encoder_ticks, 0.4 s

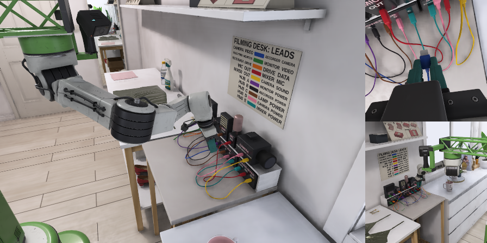R joints 65 88 -107 116 66 -69 66, 851 -131 948, 25 -4 -97, -15 -99 0, 18. Torso joints 464. Base. Camera 473 -799 1492, 30 82 -48, 94 -35 -1
2782,3044,828,3366,2798,1261,2800,18,464,0,0,2048

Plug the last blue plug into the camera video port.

2705,3027,835,3181,2862,1322,2594,0,463,0,0,2048
